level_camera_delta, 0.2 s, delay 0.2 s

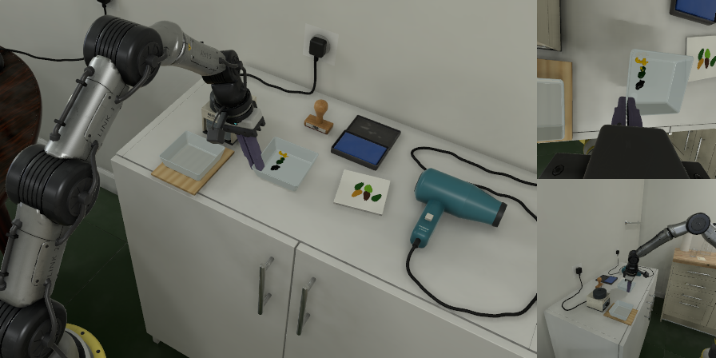R 7 831 856, 28 96 0, 84 -25 -48, 2. Camera 891, 3 71 70, 100 -4 0

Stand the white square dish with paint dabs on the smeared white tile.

R506496499499500500498
